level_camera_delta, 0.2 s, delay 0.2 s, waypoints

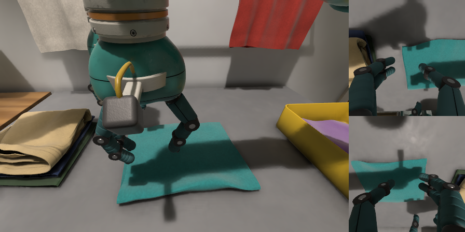R -34 160 151, 0 100 8, -99 1 -12, 49, tips 0 -34 145, 12 32 147, -12 33 147. L -106 162 283, 0 100 1, 100 0 -2, 49, tips 0 34 146, 12 -32 147, -12 -33 147. Base. Head -3 35. Camera 1051, 0 57 82, 100 0 0

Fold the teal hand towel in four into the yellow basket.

R491502501499507501499t500500500i500500500m500499500 L502502505499493500499t500500500i500500500m500500500 B499500500 E500496
